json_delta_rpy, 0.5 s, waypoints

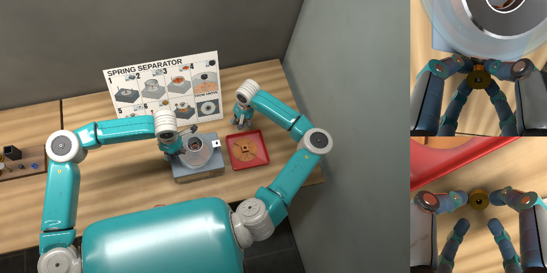R 482 -376 43, 0 1 -100, 95 33 0, 36, tips 0 -25 123, 24 0 123, 0 25 123, -24 0 123. L 360 -79 161, 0 0 -100, -53 -85 0, 20, tips 0 17 123, 17 0 123, 0 -16 122, -16 0 123. Base. Camera -77 -110 1246, 39 -8 -92, -21 -98 -1

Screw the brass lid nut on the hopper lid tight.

{"right": {"position": {"x": -0.2, "y": 0.1, "z": 0.1}, "thumb": {"thumb_x": 0.0, "thumb_y": 0.0, "thumb_z": -0.3}, "index": {"index_x": 0.3, "index_y": 0.0, "index_z": 0.1}, "middle": {"middle_x": 0.0, "middle_y": 0.1, "middle_z": -0.4}, "ring": {"ring_x": -0.3, "ring_y": 0.0, "ring_z": 0.1}}, "left": {"position": {"x": -1.2, "y": -0.6, "z": 0.6}, "rotation": {"roll": 0.0, "pitch": 0.1, "yaw": -26.6}, "grip": 0.04, "thumb": {"thumb_x": 0.0, "thumb_y": -21.8, "thumb_z": -13.4}, "index": {"index_x": -29.9, "index_y": 1.0, "index_z": -20.4}, "middle": {"middle_x": 0.5, "middle_y": 28.4, "middle_z": -18.5}, "ring": {"ring_x": 29.9, "ring_y": 1.0, "ring_z": -20.5}}, "base": {"forward": 0.1, "left": 0.0, "turn_left": 0.0}}
